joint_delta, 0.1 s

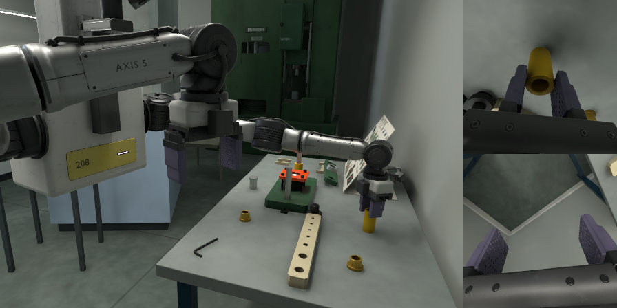R joints 107 33 -86 99 106 -100 86, 504 -125 1139, 0 0 -100, 30 95 0, 94. L joints 76 32 -67 33 70 -89 -137, 688 448 888, 0 0 -100, 69 -72 0, 34. Torso joints 291. Base. Camera 791 -517 1288, -50 82 -26, 85 52 1

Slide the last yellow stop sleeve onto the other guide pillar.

L500499500499500500500466
